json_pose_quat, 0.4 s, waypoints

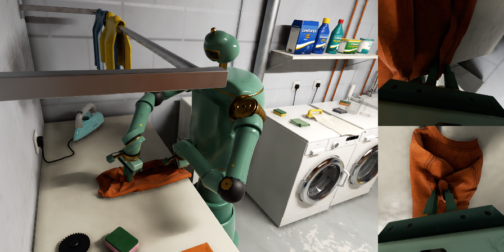R 505 78 939, 8 -19 -98, 36 -91 21, 19. L 253 6 924, -8 -66 -75, 3 -75 66, 17. Base. Camera 686 967 1638, -41 -80 -44, -91 41 9
{"right": {"position": [0.505, 0.078, 0.939], "rotation": [0.103, 0.976, 0.189, 0.019], "gripper": 0.019}, "left": {"position": [0.253, 0.006, 0.924], "rotation": [0.351, 0.935, 0.001, -0.043], "gripper": 0.017}, "base": [0.000, 0.000, 0.000]}

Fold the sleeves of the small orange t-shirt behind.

{"right": {"position": [0.507, 0.080, 0.940], "rotation": [0.093, 0.977, 0.188, 0.019], "gripper": 0.040}, "left": {"position": [0.253, 0.009, 0.929], "rotation": [0.346, 0.937, 0.000, -0.042], "gripper": 0.034}}
